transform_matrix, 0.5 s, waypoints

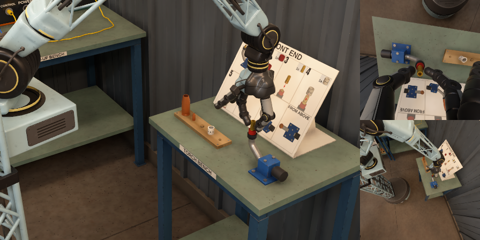R 647 -327 1001, 0 0 -100, 8 100 0, 21, tips 0 -23 176, 30 124 158, 0 21 178, -30 125 157. Base. Camera -516 -1257 1880, 59 63 -51, 74 -68 1
matrix: -0.997 0.076 -0.005 0.647 0.076 0.997 -0.003 -0.327 0.004 -0.003 -1.000 1.001; gripper: 0.021; thumb: 0.000 -0.023 0.176; index: 0.030 0.124 0.158; middle: 0.000 0.021 0.178; ring: -0.030 0.125 0.157
base: 0.000 0.000 0.000

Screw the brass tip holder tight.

matrix: -0.606 -0.796 -0.004 0.647 -0.796 0.606 -0.005 -0.327 0.006 0.000 -1.000 1.001; gripper: 0.012; thumb: 0.000 -0.019 0.176; index: 0.030 0.125 0.157; middle: 0.000 0.016 0.178; ring: -0.030 0.124 0.158
base: -0.001 0.000 0.000
